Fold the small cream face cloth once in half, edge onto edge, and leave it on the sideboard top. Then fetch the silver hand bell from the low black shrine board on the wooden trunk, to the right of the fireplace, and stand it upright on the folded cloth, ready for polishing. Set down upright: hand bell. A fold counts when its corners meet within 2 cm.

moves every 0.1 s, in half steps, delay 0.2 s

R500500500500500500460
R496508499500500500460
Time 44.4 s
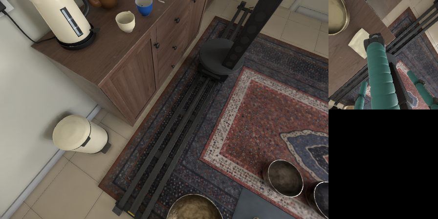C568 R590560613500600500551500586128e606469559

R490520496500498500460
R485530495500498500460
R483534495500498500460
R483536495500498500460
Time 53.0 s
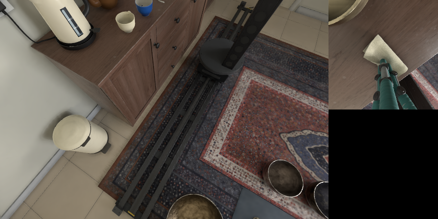C568 R564616596501600500553500585006e574487578

R495500491
hold
hold
hold
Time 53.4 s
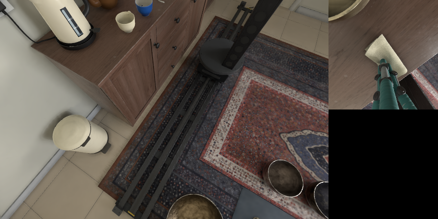C568 R563616594501600500552500585006e573487577

R500500500502500500519
hold
hold
hold
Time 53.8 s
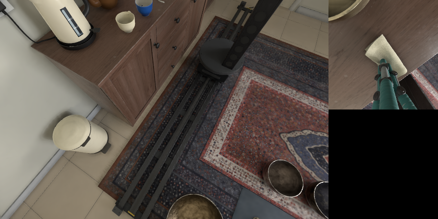C568 R563616594500600500552499585008e573486577

hold
hold
hold
hold
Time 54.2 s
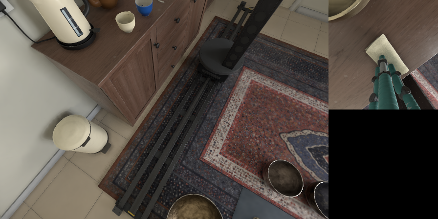C568 R563616594500600501552499585025e573486577

R499494496
R496482489
R494464487
R496446487
R501428494
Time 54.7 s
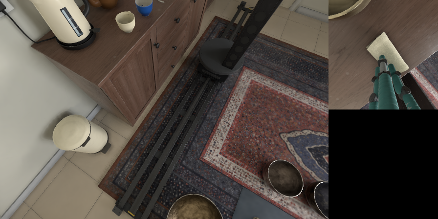C568 R562613592500600501553499585025e574485575

R506412503
R511404506
R517400505
R520400503
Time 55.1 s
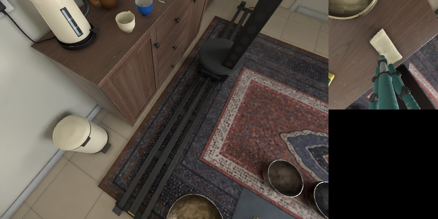C568 R563596592500600501552499585025e581476564

R522400502
R520412501
R517428505
R513446504
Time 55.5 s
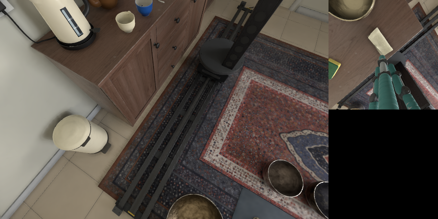C568 R567574592500600501552499585025e593469551

R510464504
R506478501
hold
hold
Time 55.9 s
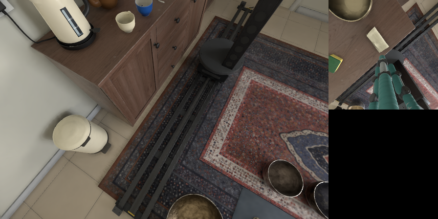C568 R570563593500600501552499585025e598468546

hold
hold
hold
B500503503
B500507508
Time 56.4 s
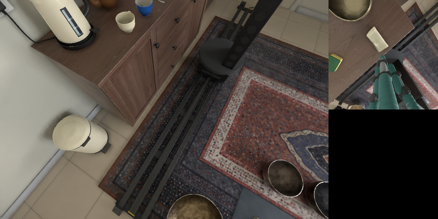C568 R570562593500600501552499585025e599468546

B500512514
B500517520
B501523526
B501528531
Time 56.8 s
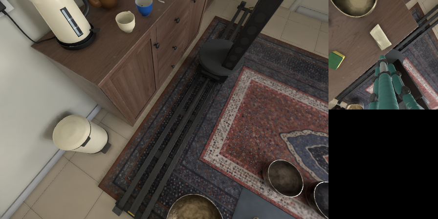C568 R565562588500600501550499587025e596468542

B502533536
B504538541
R498500500 B505543546
B507547550
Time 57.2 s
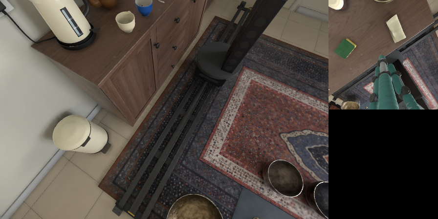C568 R550562568500600501541499591025e586468528

B509551553
B513555557
B517558560
B519561562
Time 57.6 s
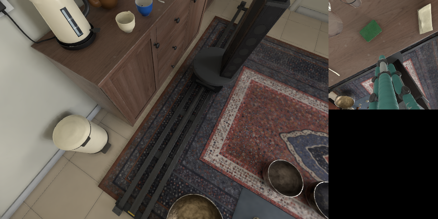C568 R527562535500600501526499597025e570468502

B523563565
B528563566
B532563567
B535562567
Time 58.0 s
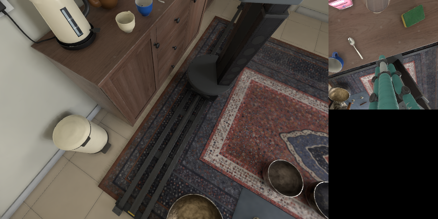C568 R501562491500600501507499600025e550468467

B538560567
B541558567
B543555567
B545551566
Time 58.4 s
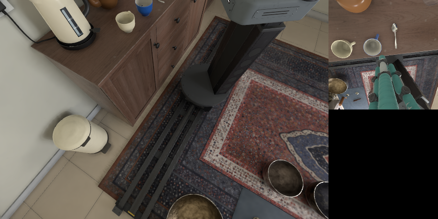C568 R477562440500600501486499599025e531468428

B547547564
B547543561
B545538558
B544533555
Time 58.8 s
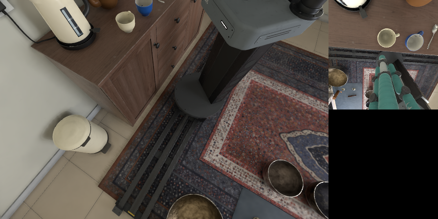C568 R458562391500600501466499594025e515468389

B541529551
B538525547
B535520543
B532517539
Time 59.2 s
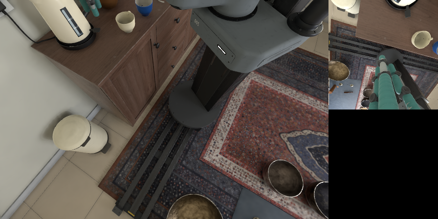C568 R448563351500600501451499587025e504468357

B528513534
B524510528
B519508522
B514506517
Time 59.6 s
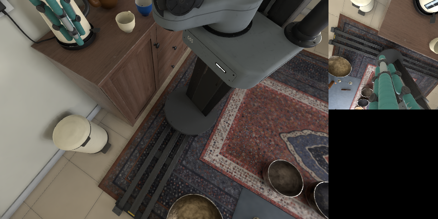C568 R442562326500600501442499581025e498468336

B509504511
B504502505
B502501503
B505501506
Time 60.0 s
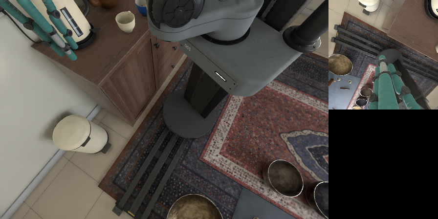C568 R441562315500600501438499578025e495468327

B510503512
B515506518
B520507523
B525508529
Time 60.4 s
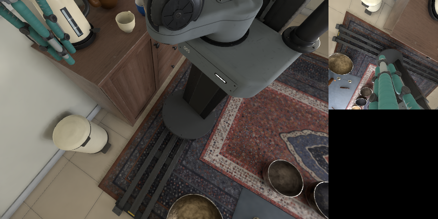C568 R441562310499600500436499577025e495468324

B530509534
B535509538
B540510543
B545510548
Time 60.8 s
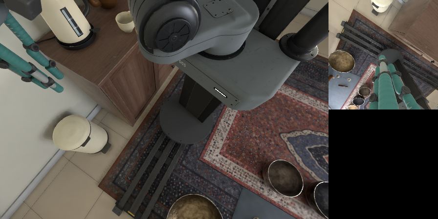C568 R438562290499600501429499570025e491468309

B550509552
B554507555
B558505558
B562504561
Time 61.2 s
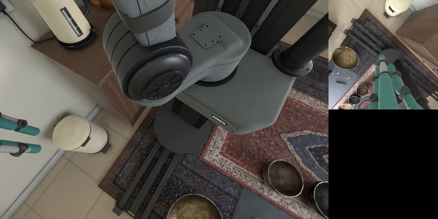C568 R436562256499600501419499559025e486468285

B565501563
B568497566
B570493567
B572490568
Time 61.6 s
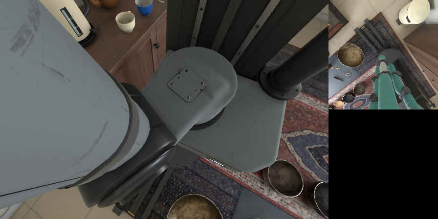C568 R436562215499600501409499542025e480468253

B571487568
B570482569
B568478569
B565476567
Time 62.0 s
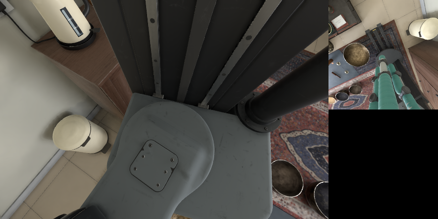C568 R439562171499600500403499522025e474468218

B564473566
B559471564
B554470562
B549469559
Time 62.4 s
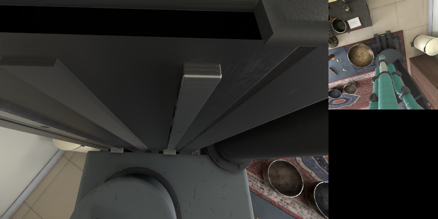C568 R444562134499600500400499502025e470468186

B545469556
B540470552
B535471548
B530473544
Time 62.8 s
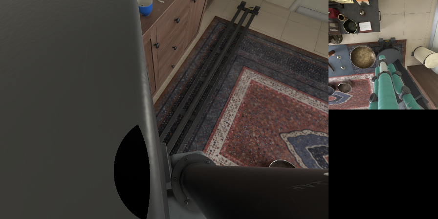C568 R451562107499600500401499484025e468468162

B525475539
B521478534
B518481530
B514485525
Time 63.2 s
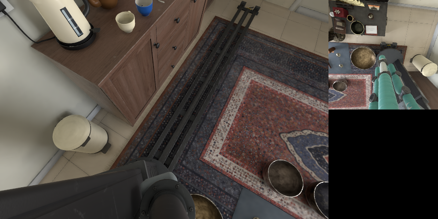C568 R457562090499600500404499471025e467468146

B510488519
B506491513
B504495507
hold
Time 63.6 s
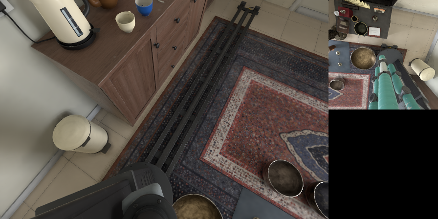C568 R461562082499600500406499465025e467468138

hold
hold
hold
hold
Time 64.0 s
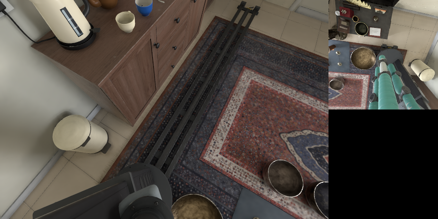C568 R461562082499600500407499464025e467468136

hold
hold
hold
R500502500
R500510500e500510500
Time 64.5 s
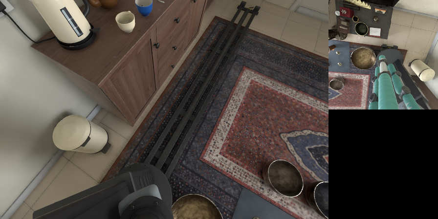C568 R461562082499600500407499464025e467468136

R500522500e500524500
R500534500e500536500
R500544500e500540498
R500552500e501540496
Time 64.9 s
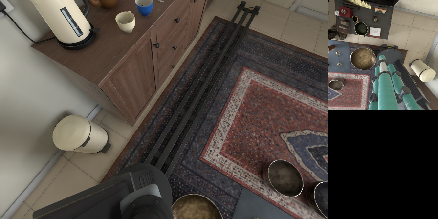C568 R461566082499600500407499464025e467470136

R500546500e500540498
R500540500e500540500
R500538500e500540502
R500540500e500540500
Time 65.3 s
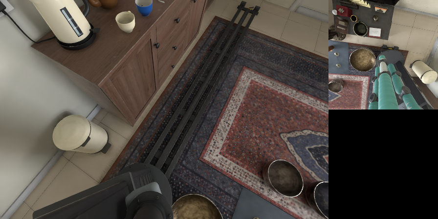C568 R461576082499600500407499464025e467479136

R500540500e500540500
R500540500e500540500
R500540500e500540500
R500538500e500540502
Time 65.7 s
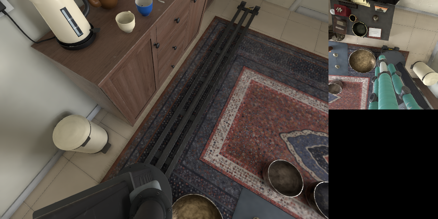C568 R461585082499600500407499464025e467488136

R500540500e500540500
R500542500e500540500
R500538500e500540500
R500534500e499540504
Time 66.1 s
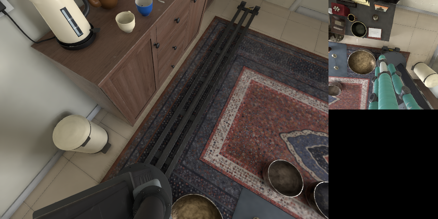C568 R461594082499600500407499464025e467497136

R500524500e499536506
Re501520504
hold
hold
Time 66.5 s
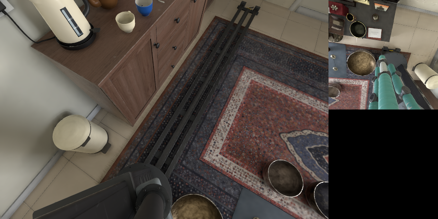C568 R461601082499600500407499464025e467505136

hold
hold
R497516495500500500525
R490532488
R481550479
